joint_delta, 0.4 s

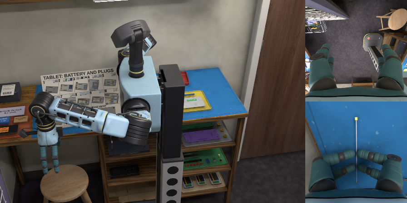R joints 90 121 -133 70 -73 50 30, 57 -699 846, 0 0 -100, -5 100 0, 3, tips 19 -10 109, 19 10 109, -19 10 109, -19 -10 109. L joints -1 121 20 96 124 -103 106, 387 409 1288, 0 0 -100, 0 -100 0, 112, tips 19 66 131, 19 -66 131, -19 -66 131, -19 66 131. Torso joints 785. Base. Camera 177 1414 2227, -11 -80 -59, -99 13 1

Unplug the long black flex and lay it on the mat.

R476509532515496512506499t500500500i500500500m500500500r500500500
